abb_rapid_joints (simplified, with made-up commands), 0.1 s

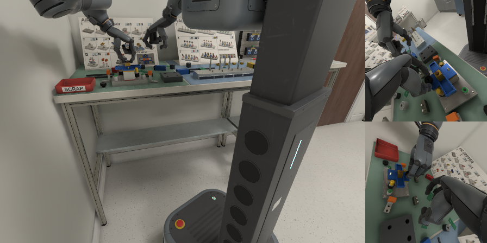R joints 100 59 -104 111 -116 39 -118, 511 -28 987, 1 1 -100, 89 46 1, 21, tips 17 21 108, 26 72 109, 6 44 75, -13 40 67. L joints 54 44 -49 85 103 -84 -72, 558 104 946, -1 1 -100, 42 91 0, 7, tips 15 -32 122, 25 -67 124, 6 -44 72, -13 -40 64. Torso joints 711. Base. Camera -278 454 1104, 68 -55 -48, -63 -78 1
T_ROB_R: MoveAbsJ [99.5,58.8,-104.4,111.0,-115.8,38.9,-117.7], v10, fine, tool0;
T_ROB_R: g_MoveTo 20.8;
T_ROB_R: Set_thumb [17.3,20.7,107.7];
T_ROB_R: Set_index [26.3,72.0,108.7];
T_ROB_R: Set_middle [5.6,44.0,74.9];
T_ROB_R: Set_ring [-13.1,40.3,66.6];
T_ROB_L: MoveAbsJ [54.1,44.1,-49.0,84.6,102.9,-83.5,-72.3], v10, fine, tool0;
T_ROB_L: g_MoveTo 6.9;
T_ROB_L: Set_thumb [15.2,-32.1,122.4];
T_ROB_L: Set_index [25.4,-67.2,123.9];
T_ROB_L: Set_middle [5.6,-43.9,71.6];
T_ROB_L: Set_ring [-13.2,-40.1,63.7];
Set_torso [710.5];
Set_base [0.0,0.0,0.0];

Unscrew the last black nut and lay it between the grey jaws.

T_ROB_R: g_MoveTo 20.4;
T_ROB_R: Set_thumb [17.3,21.2,107.8];
T_ROB_R: Set_index [26.0,72.1,108.7];
T_ROB_R: Set_middle [5.6,44.0,75.0];
T_ROB_R: Set_ring [-13.1,40.3,66.7];
T_ROB_L: MoveAbsJ [46.7,52.1,-47.5,99.0,93.9,-66.8,-44.3], v600, fine, tool0;
T_ROB_L: g_MoveTo 0.0;
T_ROB_L: Set_thumb [18.6,-42.4,119.6];
T_ROB_L: Set_index [24.4,-55.2,120.9];
T_ROB_L: Set_middle [5.6,-43.9,68.6];
T_ROB_L: Set_ring [-13.2,-40.1,60.7];
